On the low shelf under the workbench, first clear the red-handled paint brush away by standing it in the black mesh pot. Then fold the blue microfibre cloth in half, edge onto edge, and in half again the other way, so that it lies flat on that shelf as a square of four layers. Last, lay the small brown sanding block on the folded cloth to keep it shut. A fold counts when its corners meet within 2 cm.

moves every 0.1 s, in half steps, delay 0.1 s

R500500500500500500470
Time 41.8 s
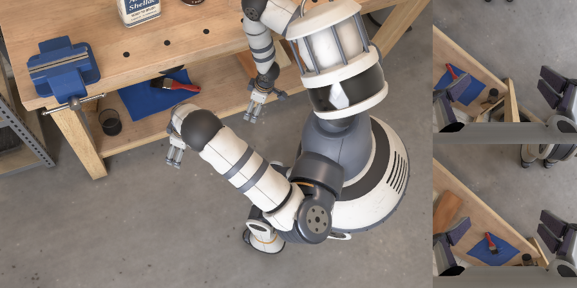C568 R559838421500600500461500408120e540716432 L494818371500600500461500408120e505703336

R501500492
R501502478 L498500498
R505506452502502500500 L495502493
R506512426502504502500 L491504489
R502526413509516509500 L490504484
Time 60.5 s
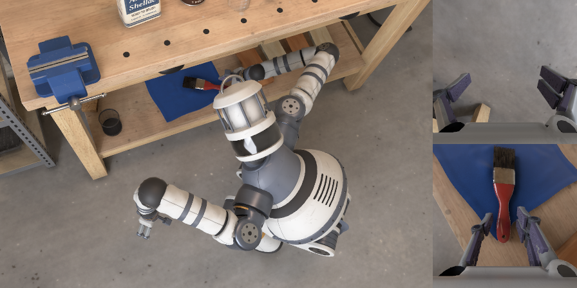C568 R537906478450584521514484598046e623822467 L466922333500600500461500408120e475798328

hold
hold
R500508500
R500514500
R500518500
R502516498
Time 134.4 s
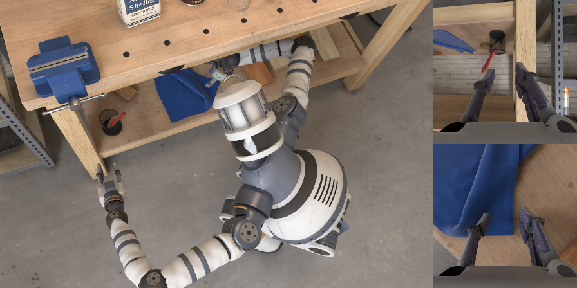C568 R523906486470594516532494595056e603826475 L430864366474543586404500471040e479811265

R502526500
R500512500500500500500
hold
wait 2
R500502500
R500504500
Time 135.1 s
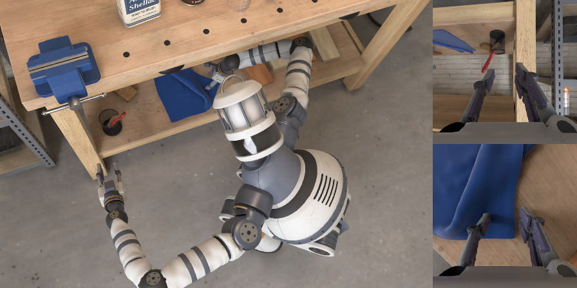C568 R523911486469594516531493595056e602828476 L430864366474543586404500471040e479811265

R500506500
R500506500
R500506500
hold
hold
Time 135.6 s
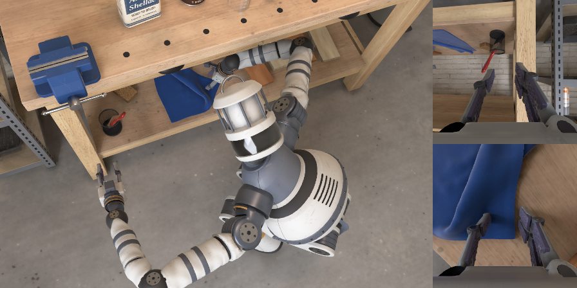C568 R523911486469594516531494595056e602828476 L430864366474543586404500471040e479811265

hold
hold
R502504502500500500460
R502504502500500500460
R502504502502500498460
R502504500502500498500
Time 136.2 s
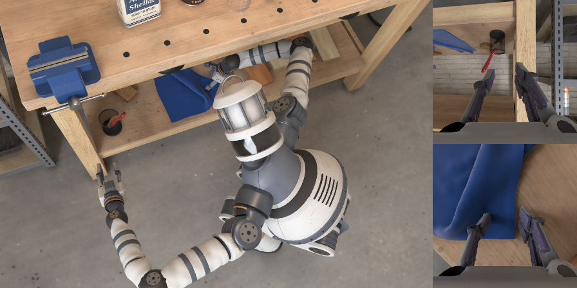C568 R523911486469594516530494595056e602828476 L430864366474543586404500471040e479811265

hold
R502506502500500500460
R502506502500500498490
R498504498500500500494
R498504498500500500493
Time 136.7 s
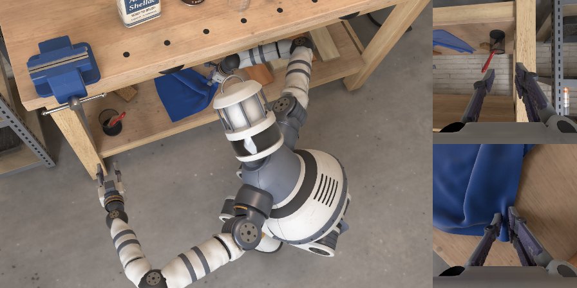C568 R523911486469594516530494595013e602828476 L430864366474543586404500471040e479811265

R498504498500500500493
R498506498
R500504498500500500495
R500504500
hold
hold
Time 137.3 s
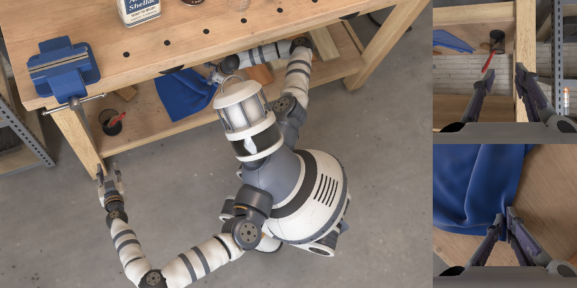C568 R523911486469594517530493595006e602828476 L430864366474543586404500471040e479811265

R500506500
hold
hold
R500504500
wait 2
R497490495498504502500
R491474489498506502500
R482454481500514500500
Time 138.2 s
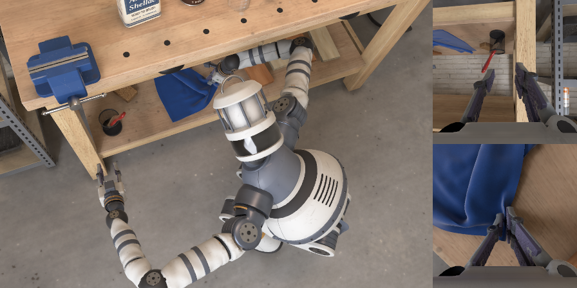C568 R523911486469594517531493595005e602828476 L430864366474543586404500471040e479811265

R474444472500520500500
R463444461500526500500
R458450456500530500500
R452458451500534500500
R451466447500536500500
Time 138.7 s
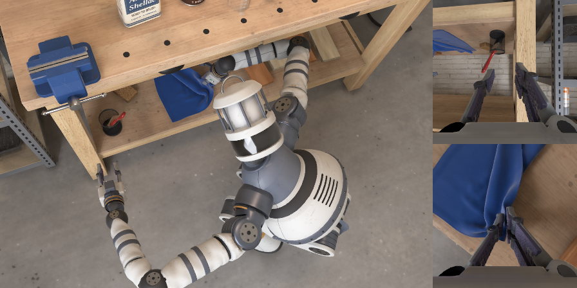C568 R517899479472594522547494588005e597829476 L430864366474543586404500471040e479811265

R447476444500538500500
R445486442500540500500
R445496444500540500500e403548485
R447504444500540500500e404548477
R451514449500538500500
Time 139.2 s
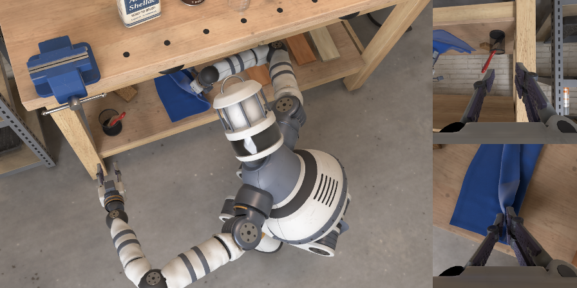C568 R504894465480594529572494569005e577838476 L430864366474543586404500471040e479811265

R454522453500534500500
R465524463500526500500
R475518474500518502500
R486508486500510502500
hold
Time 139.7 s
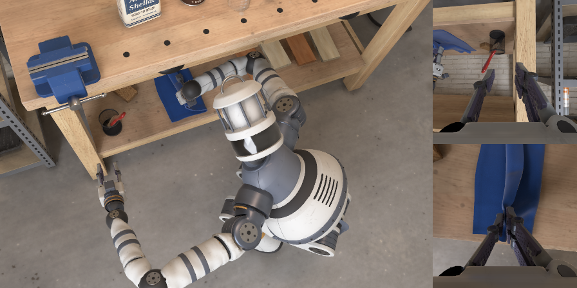C568 R494898455489594533587494548005e560846469 L430864366474543586404500471040e479811265

hold
R500500500
hold
R498504498500502500500
R495510493500504500500
R490520486500508500500
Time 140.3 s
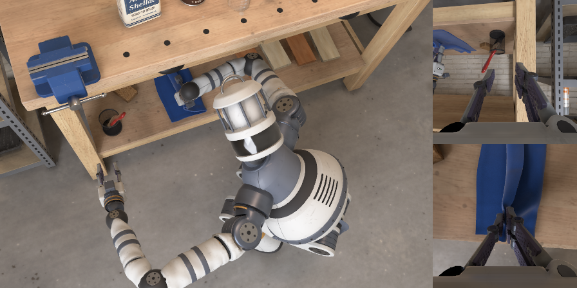C568 R493898455489594533588494547005e558847469 L430864366474543586404500471040e479811265

R485530480500512500500
R485536478500514502500
R488536482500512502500
R493530489
R495522493500502500500
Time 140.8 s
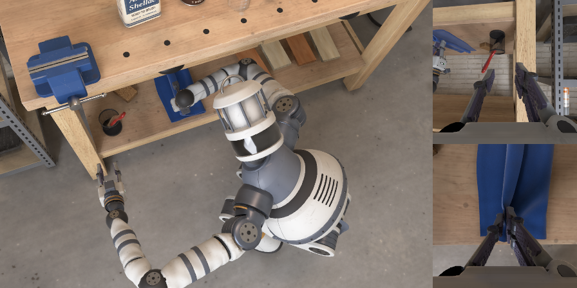C568 R490906451492594534592494538005e554851464 L430864366474543586404500471040e479811265

R499514496500502500500
hold
hold
hold
R500500500500500500540
R500500500500500500540
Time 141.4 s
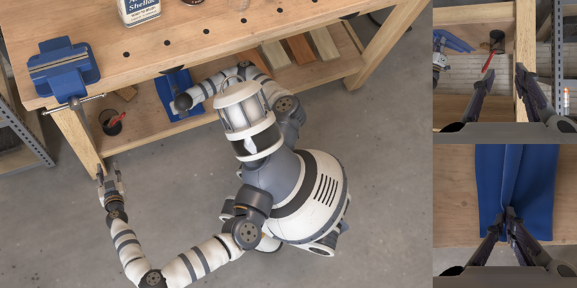C568 R490909449492594534593494537005e553853463 L430864366474543586404500471040e479811265

R500500500500500500540
R500500500500500500540
R500500500500500500537
hold
hold
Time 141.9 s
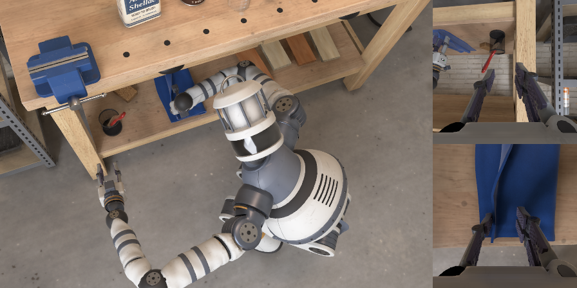C568 R490909449492594534593494537045e553853463 L430864366474543586404500471040e479811265

hold
hold
hold
hold
R498490500
R496480499
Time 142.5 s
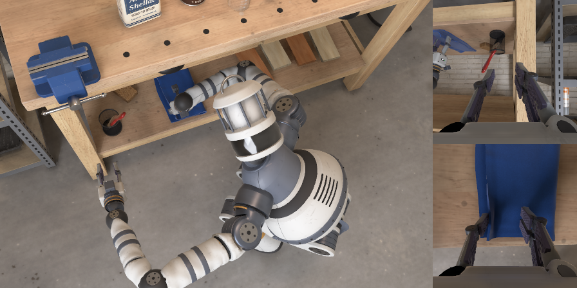C568 R490909449492594534593494537060e553853463 L430864366474543586404500471040e479811265

R494464497
R492454497
R492448497
R492448497e483468506
R494458497e483466506
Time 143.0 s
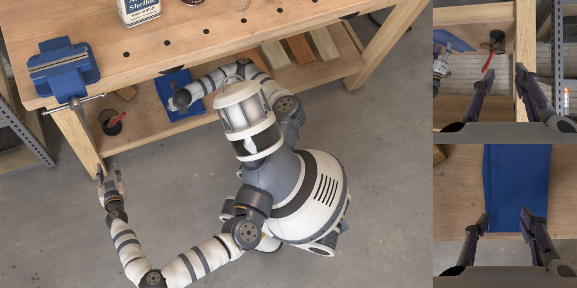C568 R488899449492594534593494537060e551849464 L430864366474543586404500471040e479811265

R494470499e489470507
hold
hold
R500500500
hold
hold
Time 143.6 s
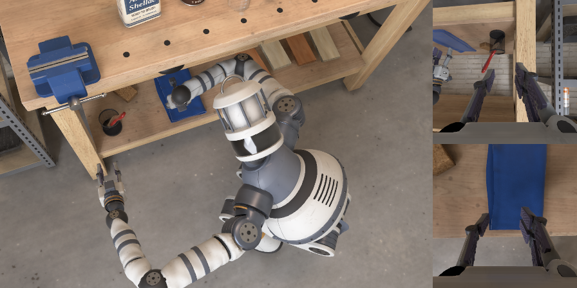C568 R487894449492594534593494537060e549844465 L430864366474543586404500471040e479811265

R499500508500488500495
R498500518500474500500
R496500532500456500500
R495500540500444500505
R496500546500436500500
R496500546500434502500
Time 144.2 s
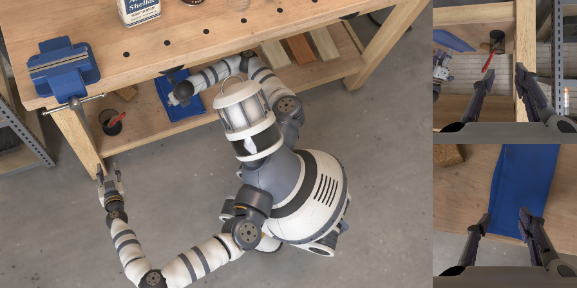C568 R486894454484594531580494560055e555841469 L430864366474543586404500471040e479811265

R495500548500434502500
R495500548500434502500
R497502548500432500500
R498500546500432500500
R498500546500434500500
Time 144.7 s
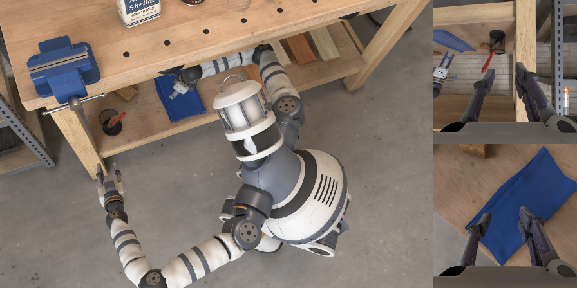C568 R485894465470594517535494593055e567836475 L430864366474543586404500471040e479811265

R496500546500434502500
R496500546500434502500e518502502
R498500544502436502500e504504501
R499500536502448500500
R498500526502462500500
